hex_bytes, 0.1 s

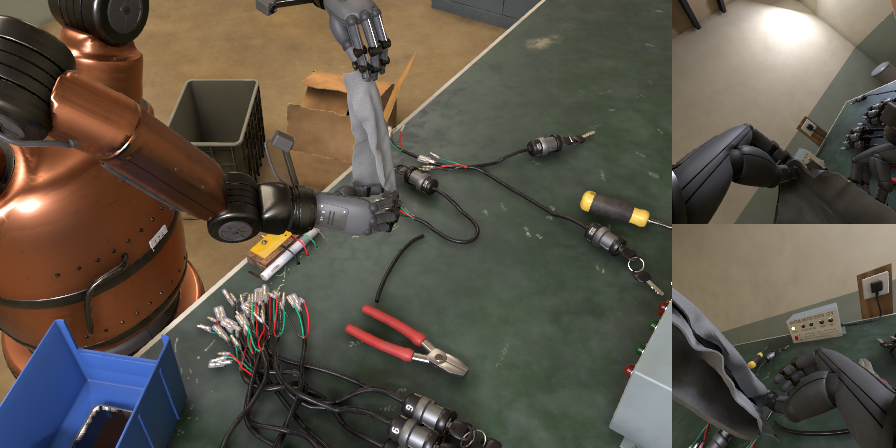R 36 626 715, 57 35 74, 79 1 -62, 14, tips 12 26 104, 18 53 105, 3 53 105, -10 54 102. L 15 460 765, 25 84 -48, -39 54 75, 0, tips 11 -33 105, 15 -44 106, 4 -42 106, -10 -38 102. Camera 755, -3 69 72, 100 5 0

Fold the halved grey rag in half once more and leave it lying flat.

7FF7FF8477FD80B7F7D03800800800800800800800800800800800800800800800800800800FFF800800800800800800800800800800800800
